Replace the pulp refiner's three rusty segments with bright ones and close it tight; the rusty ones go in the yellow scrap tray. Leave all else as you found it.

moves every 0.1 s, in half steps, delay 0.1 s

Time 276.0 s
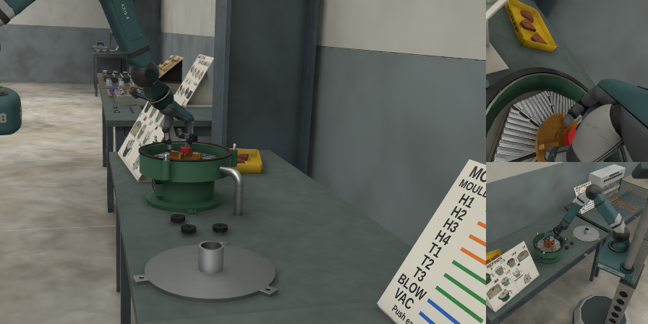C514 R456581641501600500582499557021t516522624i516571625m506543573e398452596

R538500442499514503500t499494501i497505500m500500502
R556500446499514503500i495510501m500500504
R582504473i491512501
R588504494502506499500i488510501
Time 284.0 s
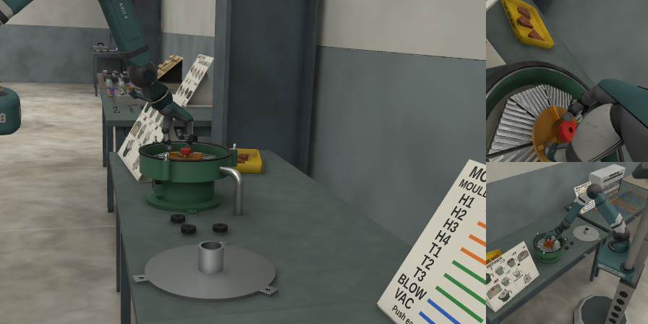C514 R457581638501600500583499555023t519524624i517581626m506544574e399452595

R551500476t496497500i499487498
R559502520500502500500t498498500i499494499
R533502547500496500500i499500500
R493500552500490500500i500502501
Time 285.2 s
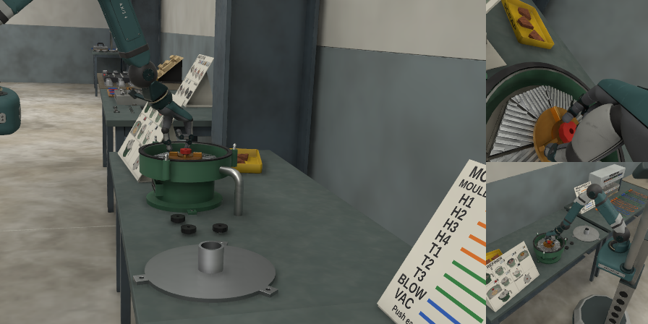C514 R457581639501600500583499556023t518523624i516579626m506544574e399452595

R549500472499510503500i499490499
R557500514498502501500t499498500i500492499
R530502544498494501500i500499500
R489502549500490500500
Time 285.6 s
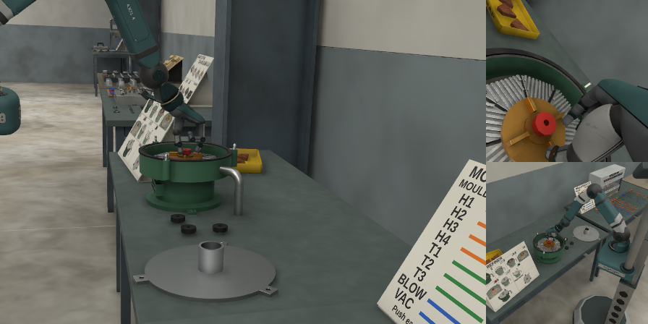C514 R467581634500600500587500550021t515521624i515571625m506543574e403454593

R465502548502488499500i500503501
R459504548502488499500i500501500
R452504519t508507500
R446504478t508509500
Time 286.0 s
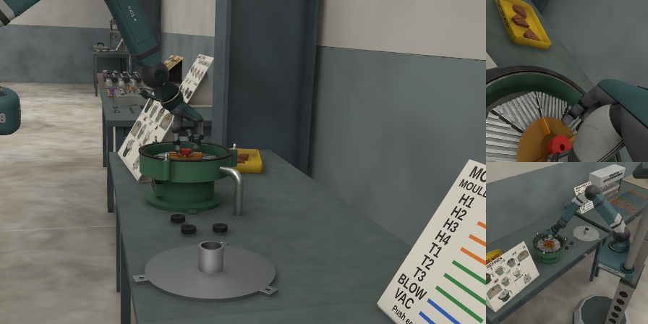C514 R462582644500600499582500557029t510515624i515573626m506544574e401455598

R469500454502506499500t511508500
R504500445500510500500t507505500
R528502444498514501500t501500500i501494500
R538502442499514503500t497497500i499490499
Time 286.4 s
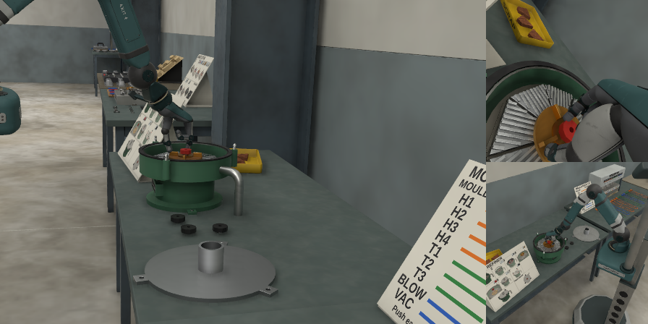C514 R457581638501600500583499555023t518524624i517580626m506544574e399452595

R552500469i499486499
R563500501i495484498
R538500522500498500500i495485497
R500500532500494500500i497489497
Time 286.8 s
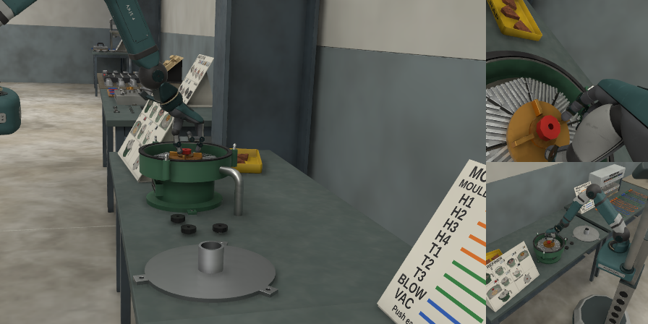C514 R466581636500600500586500551024t516521624i518576626m506544574e403454594

R474494544502490499500t499504500
R464494551500488500500i500503501
R449498522500492500500t512506501i500506502
R444502483t514510500i500506502
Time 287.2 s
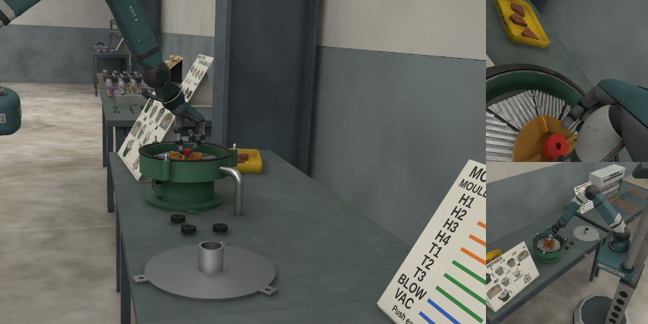C514 R463581643500600499582500557027t505513624i515566624m506543574e401455597

R472504457502506499500t504504500
R508504450502510499500i500501500
R531504447500514500500t498499500
R540504443499514503500
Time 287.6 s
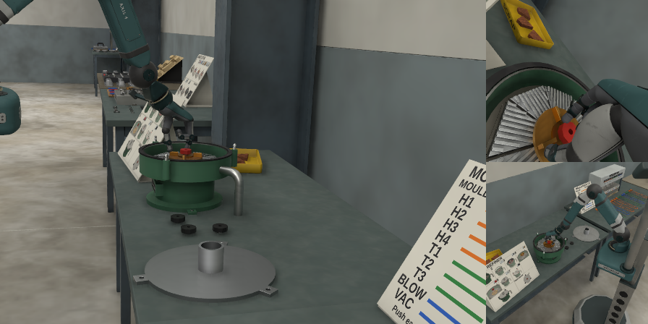C514 R457581639501600500583499556023t517522625i517577626m506544574e399452595

R556504467499510503500t498499500i497490499
R561504508t499499500i498489499
R535506540500496500500i499496499
R493502552500490500500i500503500
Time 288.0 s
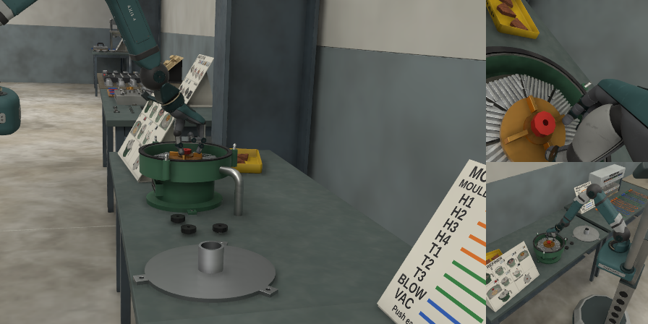C514 R467582634500600500587500550023t516518625i515569625m506544574e404455593

R469502564502486499500t500509499i500510502
R463500558499486498500t501507499
R474498532499486496500t511511500
R488498507495488493500t511509500i500499500
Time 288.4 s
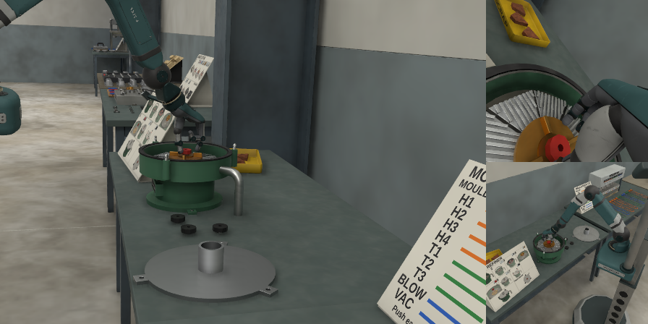C514 R463582643500600499582500557032t505512624i515573625m506544574e402455598

R496500484490484491500t509508500i500501500
R499500470487480488500t509507500
R497502471487482490500t506506500
R498502477491488493500
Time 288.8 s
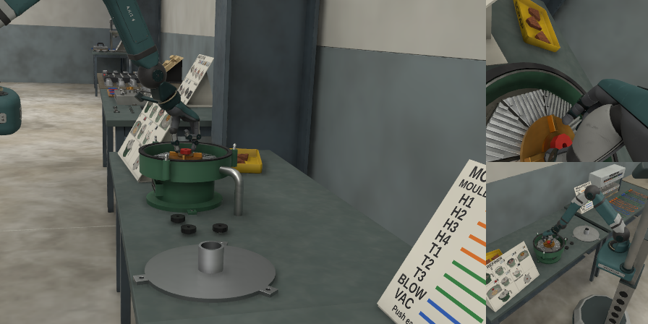C514 R462582642507600493575500566024t516520624i515573625m506544574e401454597

R499500486t499499500
R500500494499498498500t498498500
hold
R500500500t499498500
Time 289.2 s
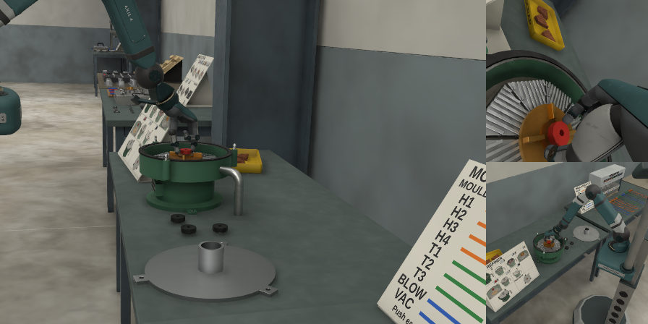C514 R462582638511599489571500570023t517521624i515574625m506544574e401453596

Rt499499500
hold
Rt499505500i500495500
hold
Ri500495500
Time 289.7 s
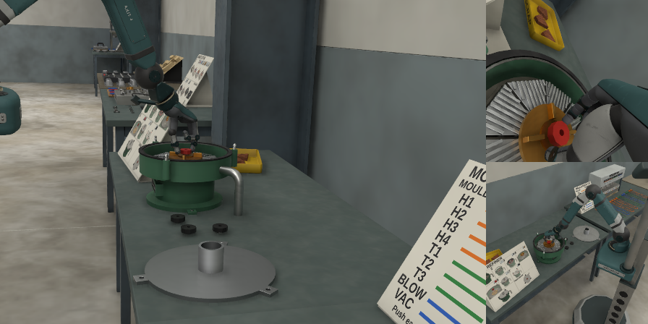C514 R462582638511599489571500570021t515522624i515572626m506544574e401453596

Rt500499500i500498500
Rt501505499i501492498m500500499
Rt501514497i502484496m500500497
Rt502523493i503476492
Rt502522493i503476492m500500497
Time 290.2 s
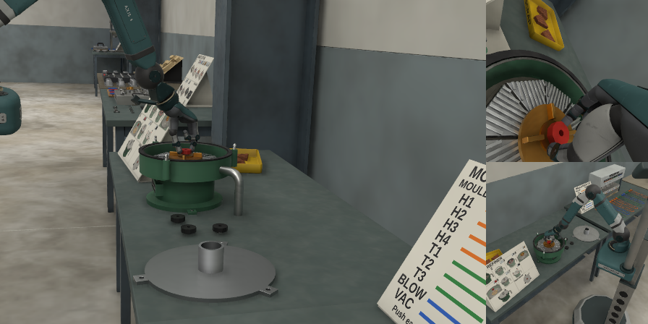C514 R462582638511599490571500570015t516527624i516569625m506544573e401454596

R499500498501504502500t502522493i504475492m500500497
R500500500504510505500t502520494i504477493m500500497
R500498500511520511500t502517495i503479494m500500497
R501498497518532514500t502516495i501481494m500500497
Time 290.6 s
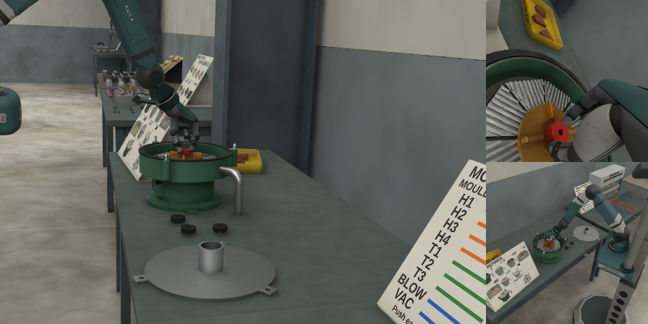C514 R462582638509599491573500568013t515528624i517568625m506544569e401454596

R501498497523538515500t502513496i500484495m500500497
R502498495525540514500t503511497i500486496m500500497
R502498495522536513500t505510498i501488497m500500497
R502498493517528511500t505509498i501490497m500501498
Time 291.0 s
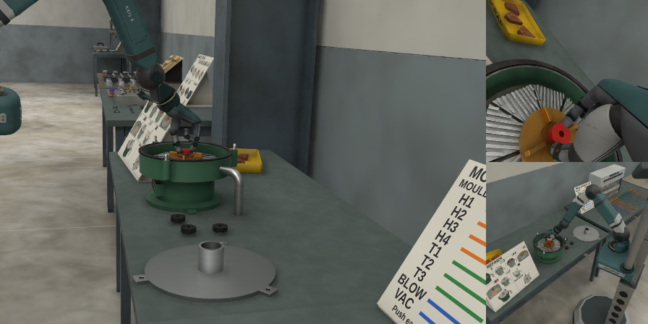C514 R462582639498600504588499548013t512527623i515567625m506544565e401454595

R500500496511518506500t503504499i501495499m500501500
R500500496t499500500i499500500m500500502
Rt500498500i500502500
Rt500496500i500504500
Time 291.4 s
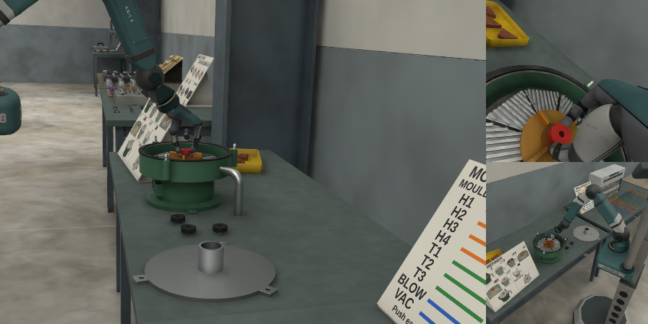C514 R462582638495599514594500535014t513527623i515568625m506544564e402454595

Rt500494500i500505500m500499502
Rt501494501i500505500m500499505
Rt502496501i500502500m500500506
Ri500501500m500500506
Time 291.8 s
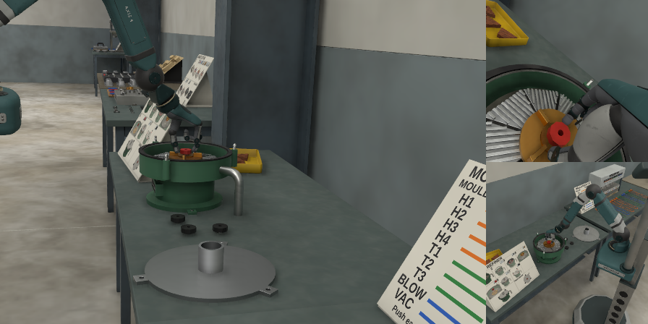C514 R462582638495599514594500535022t513521624i515573625m506543568e402454595

hold
Rt501500500
hold
hold
R500484500
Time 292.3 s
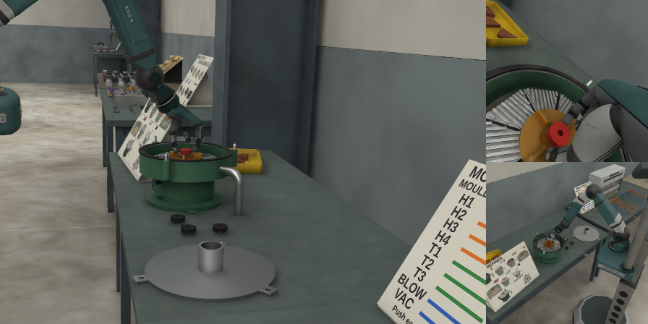C514 R462582638495599514594500535024t515519624i515574625m506543574e402454595

R499466498t500499500
R501440491500502500500m500500501
R506424476500504500500t500496500i500504500
R514432443497510499500
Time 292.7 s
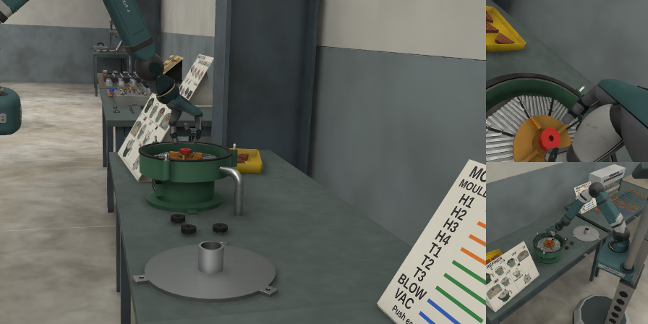C514 R462573637495599514594500534025t515519624i515574625m506543574e398450592

R523456411497514499500t500495500i500506500
R529490392496518500500t500496500
R529518383496520500500t500495500i500505500
R528532379496520500500t500495500i500504500
